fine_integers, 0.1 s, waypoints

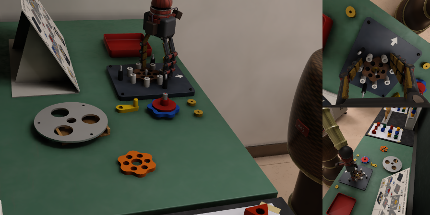R 568 -312 39, 1 0 -100, -52 86 0, 89. Camera 1029 952 693, -31 -80 -51, -95 31 9
56827,-31218,3921,-8438,30190,42,8897

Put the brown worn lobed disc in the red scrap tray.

56896,-31275,3850,-8463,30251,84,7694
